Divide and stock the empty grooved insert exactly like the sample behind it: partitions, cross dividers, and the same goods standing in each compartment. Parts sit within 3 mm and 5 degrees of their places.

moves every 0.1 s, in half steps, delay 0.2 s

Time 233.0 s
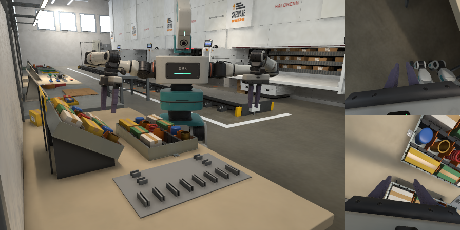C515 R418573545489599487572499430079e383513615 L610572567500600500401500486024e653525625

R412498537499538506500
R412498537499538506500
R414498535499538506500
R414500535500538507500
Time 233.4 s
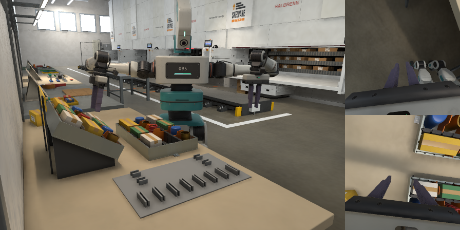C515 R399573553483598489549499413084e379523626 L611572566500600500401500486024e653525625

R412500537500538507500
R413498538500536507500
R413498538500536507503
R413500538500538507500
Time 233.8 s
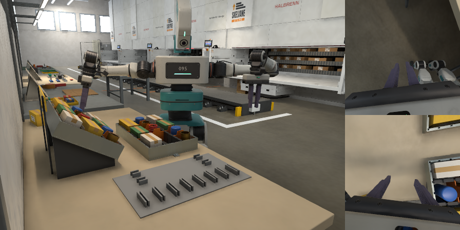C515 R377573562476597495518500402084e378532636 L611572566500600500401500486024e653525625

R415500537502538506500
R415498537502538506500
R415498537502538506494
R414498540502536506500
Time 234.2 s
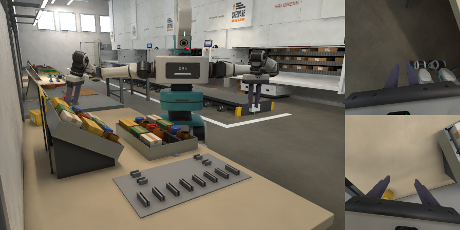C515 R361573570472596502493500400087e379535639 L611572567500600500401500486024e653525625

R414498540502536506500
R416498539503538508504
R416498536503538508500
R415498537503536508500
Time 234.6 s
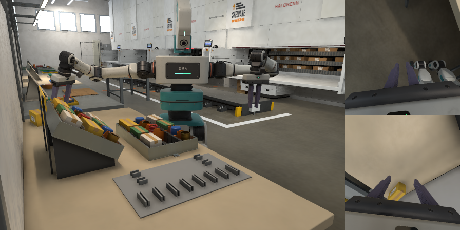C515 R342573579471595511465500406081e379535640 L611572567500600500401500486024e653525625

R410498538503534505500
R407500540503534505500
R404502539502526506500
R407504537502516506500
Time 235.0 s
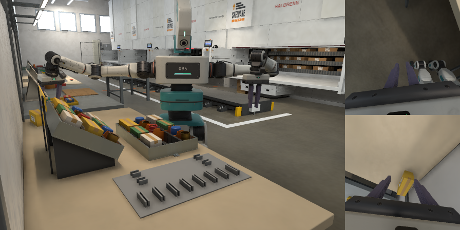C515 R323573588473594521440501420081e378530636 L611572567500600500401500486024e653525625

R422518530502510503500
R440534521
R463534509
R484526501
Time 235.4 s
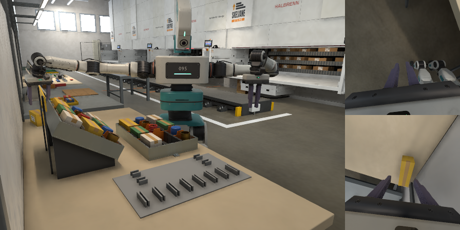C515 R305575597476593527428501431081e379524625 L611572567500600500401500486024e653525625

R495514496
R498506497
hold
hold
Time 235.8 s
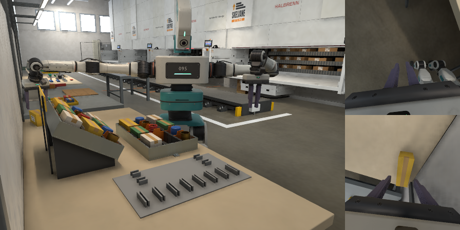C515 R300581599475593527428501431081e380524621 L611572567500600500401500486024e653525625

hold
R500512500
R500524500
R498536501
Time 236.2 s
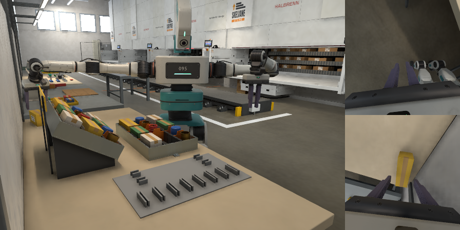C515 R300582598474593527428500431081e380524621 L611572566500600500401500486024e653525625

R498542501
R500534500
R501520497
R499510498
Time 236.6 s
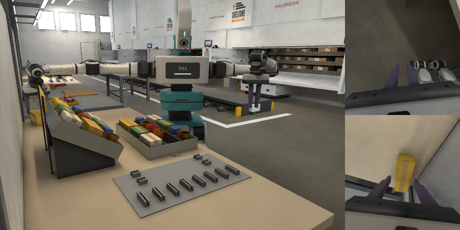C515 R300589599474593528428501431081e380526622 L610572566500600500401500486024e653525625

R500502500
hold
R500500500498500501460
R500500500500500500460
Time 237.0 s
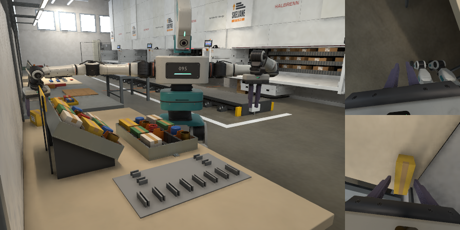C515 R300591598474593527428500431081e380526621 L610572566500600500401500486024e653525625

R500500500500500500460
R500500500500498500460
R500500500500500500490
R500500500500500500490
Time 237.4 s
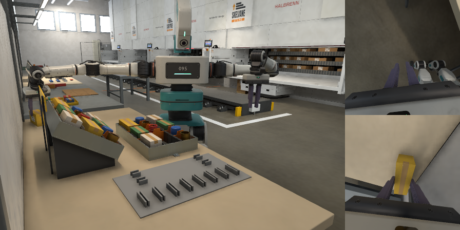C515 R300591598474593527428500431052e379526622 L611572566500600500401500486024e653525625

R500498500500500500490
R500484500
R502462499
R512434497
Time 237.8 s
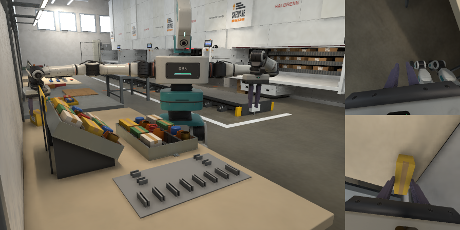C515 R300591599474593527428500431052e379526622 L610572566500600500401500486024e653525625

R526414500500498500500
R548420501500492500500
R567436501501488502500
R580458499503480501500
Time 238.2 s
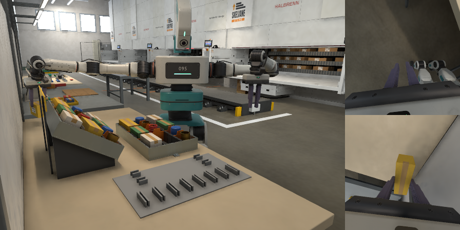C515 R304576598474593526429500429052e379525626 L610572566500600500401500486024e653525625

R591478497502472499500
R594492495501466497500
R590496493501464497500e508518558
R589498487501464497500e509504551
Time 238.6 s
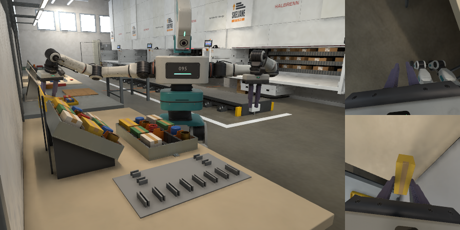C515 R321568597468592521443499418052e379533641 L610572566500600500401500486024e653525625

R589498484501462497500e508496542
R587498481501462497500e507492533
R588498478501462497500e506480532
R589500477501462497500e505472527
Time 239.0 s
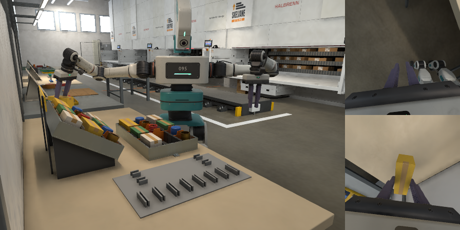C515 R340567594463592511469499405052e381535653 L610572566500600500401500486024e653525625

R589500477502462499500e505470518
R587498473502460499500e502466515
R587500473501460497500e504460510 Le499496503
R589500472501462497500e503462505
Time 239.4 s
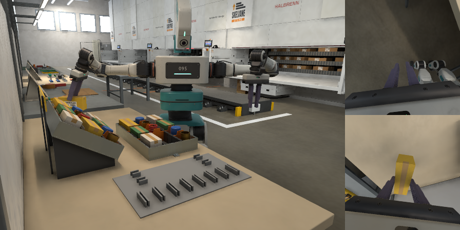C515 R359567589461592501497499400052e382530659 L610572566500600500401500486024e653525625

R591498471501462497500e501462494
R589498468501462497500e497476483
R587500466502460499500e492490472
R587500466502460499500e489502460
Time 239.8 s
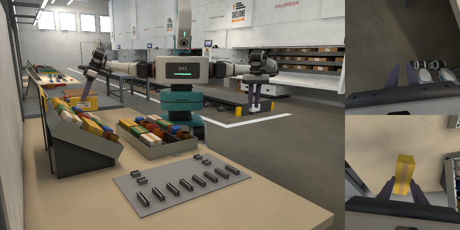C515 R378566583463592490525500403052e382522660 L611572566500600500401500486024e653525625

R586498465501462497500
R585496463501462497500
R584498461500462500500
R583498459500462500500
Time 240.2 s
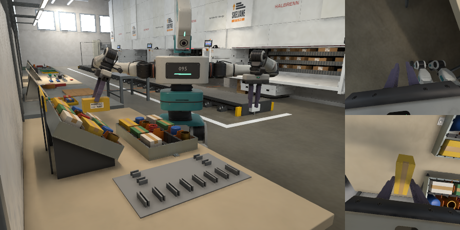C515 R397566575468593480552500415052e380522652 L610572566500600500401500486024e653525625

R582498458500462500500
R581498456499462498500
R578498455499464498500
R578496455500464500500e512512414
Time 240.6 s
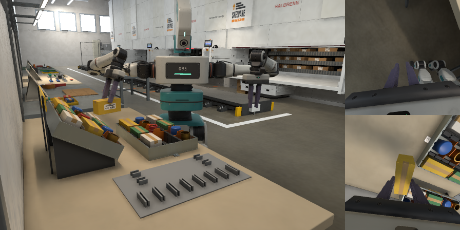C515 R415566566475593472575501434052e378525635 L610572566500600500401500486024e653525625

R579496453500462500500e518506416 Le499496503
R578496451499462498500e521506421
R577496449499462498500e526508425
R577496449500462500500e530508424
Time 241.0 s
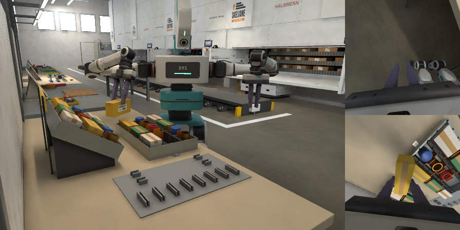C515 R434565554485593466592500461052e382528611 L611572567500600500401500486024e653524625

R576496448500462500500e532506430
R573496447499462498500
R573496447499462498500
R572496445499462498500
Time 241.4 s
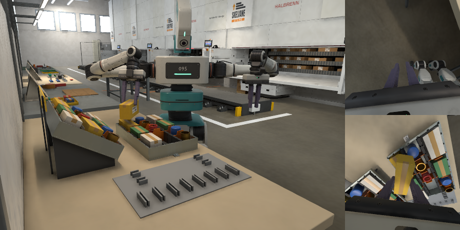C515 R449565544494593464599500486052e388529598 L611572566500600500401500486024e653525625

R571496444497464499500
R569496445497464499500
R568494443497462499500
R568494438500462500500
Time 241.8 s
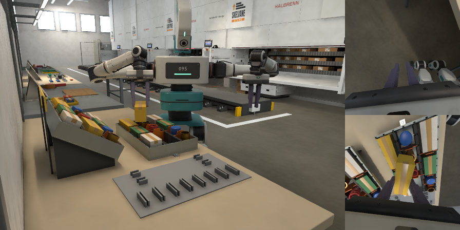C515 R467564530507593464598500518052e399531583 L611572566500600500401500486024e653525625

R572496434500464500500
R573496428497468499500
R571496422497474499500
R563504427499484498500
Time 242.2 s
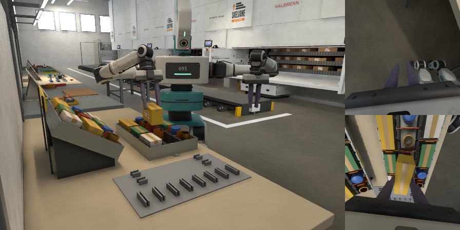C515 R482564515516593467590500544052e412531572 L611572566500600500401500486024e653525625

R549520443497492499500
R528526466
R509522485
R501514497
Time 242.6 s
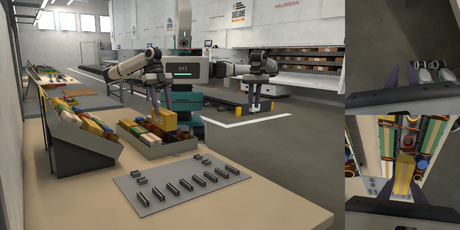C515 R493567503519593468586501552052e422530566 L611572566500600500401500486024e653525625

R498508501
hold
R500500500
hold
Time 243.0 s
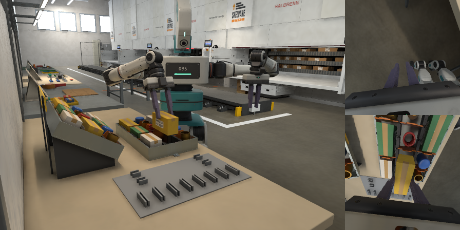C515 R493570502519593468586501551052e423532565 L610572566500600500401500486024e653525625

hold
R500500500
R501512502
R501530502
R501550502501500497500
R501562502
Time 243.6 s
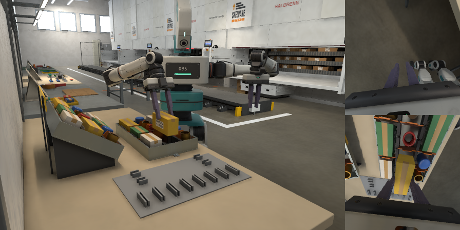C515 R494571502519593468586501551052e423533565 L611572566500600500401500486024e653525625

R498564501
R501556502
R500538500
R500520500
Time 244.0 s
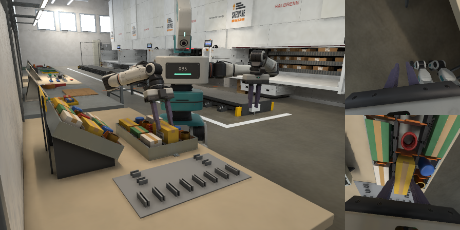C515 R494586502520593468586499551052e421541567 L610572566500600500401500486024e653525625

R498508501
hold
hold
R500498500
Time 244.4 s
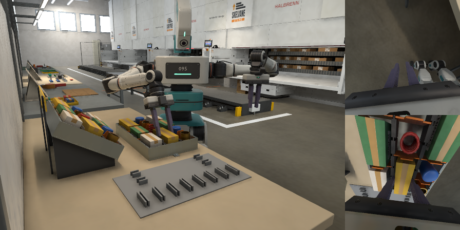C515 R494590502520593468586499551052e421542568 L611572566500600500401500486024e653525625

R500500500500500500515
hold
hold
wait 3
R500498500
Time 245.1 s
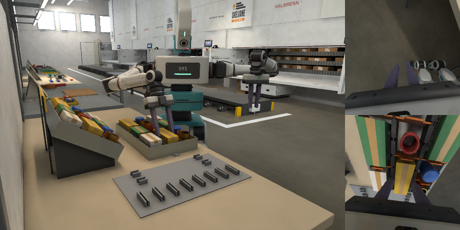C515 R494590502520593468586499551067e421542568 L611572566500600500401500486024e653525625

R500484500
R498468504
R488454519
R475446539
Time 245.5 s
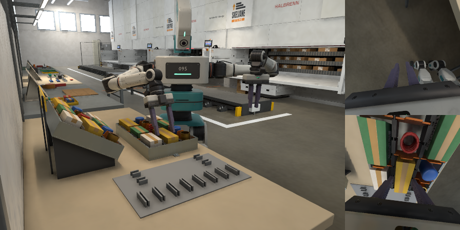C515 R494588502520593468586499551067e421542568 L610572566500600500401500486024e653525625

R461452562
R453464579
R448470587
R448470587
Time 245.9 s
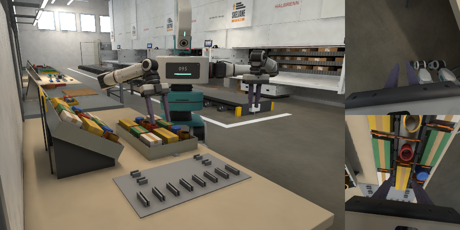C515 R487577513520592467586500551067e414538571 L611572566500600500401500486024e653525625

R448470587
R447470585e444478557
R447470585e443474564
R448470587e450476567
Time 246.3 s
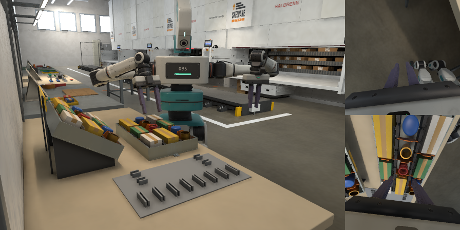C515 R476570532520592467586500551067e400535582 L611572566500600500401500486024e653525625

R448470587
R449470584
R451470583
R453472579
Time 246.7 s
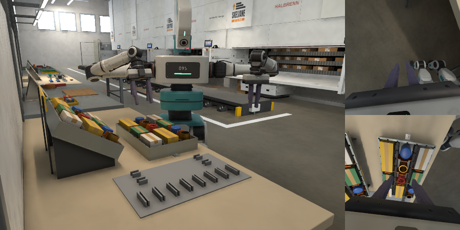C515 R465563551520592467586500551067e388530598 L611572567500600500401500486024e653524625

R465480560
R479490537
R491496515
hold
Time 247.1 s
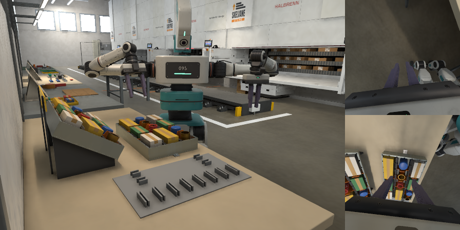C515 R456558566520592467586500551067e381526616 L610572567500600500401500486024e653524625

R500500500
hold
hold
hold
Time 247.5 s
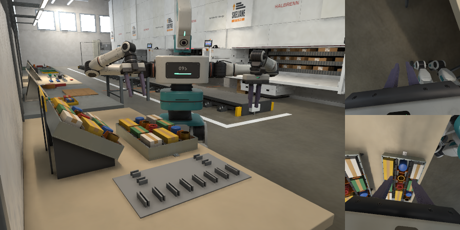C515 R455558567520593468586499551067e380526619 L611572566500600500401500486024e653524625

hold
hold
hold
hold
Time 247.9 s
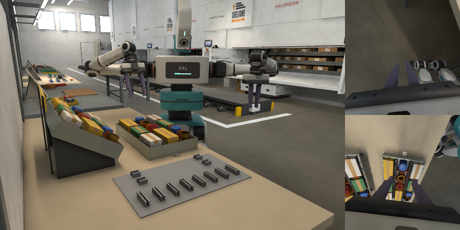C515 R455558567520593468586499551067e380526619 L611572566500600500401500486024e653524625

hold
hold
hold
hold
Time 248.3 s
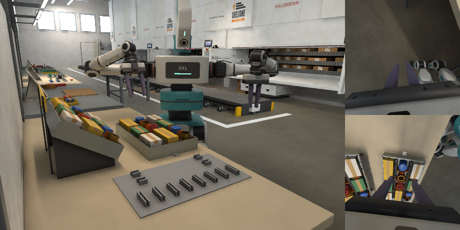C515 R455558567520593468586499551067e380526619 L611572566500600500401500486024e653524625

done
